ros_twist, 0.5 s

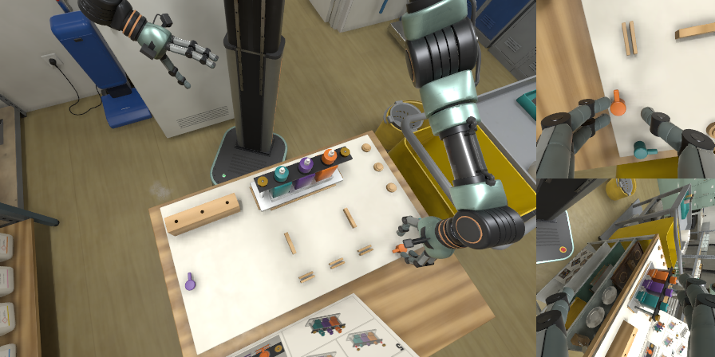R 188 -75 196, -3 76 -65, 1 65 76, 126, tips 0 -75 146, 12 74 147, -12 74 147. L 464 568 63, 0 -1 -100, -92 -40 1, 37, tips 0 28 145, 12 -27 147, -12 -27 146. Base. Camera 641 208 692, -38 -5 -92, -24 97 5

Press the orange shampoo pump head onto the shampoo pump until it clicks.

right_twist: {linear: {x: -0.001, y: 0.000, z: 0.000}, angular: {x: 0.00, y: 0.00, z: 0.00}}
right_gripper: {position: 0.126}
right_thumb: {thumb_x: 0.000, thumb_y: 0.000, thumb_z: 0.000}
right_index: {index_x: 0.000, index_y: 0.000, index_z: 0.000}
right_middle: {middle_x: 0.000, middle_y: 0.000, middle_z: 0.000}
left_twist: {linear: {x: 0.011, y: 0.017, z: -0.011}, angular: {x: -0.01, y: 0.00, z: 0.21}}
left_gripper: {position: 0.037}
left_thumb: {thumb_x: 0.000, thumb_y: 0.000, thumb_z: 0.000}
left_index: {index_x: 0.000, index_y: 0.000, index_z: 0.000}
left_middle: {middle_x: 0.000, middle_y: 0.000, middle_z: 0.000}
cmd_vel: {linear: {x: 0.000, y: 0.000}, angular: {z: 0.000}}
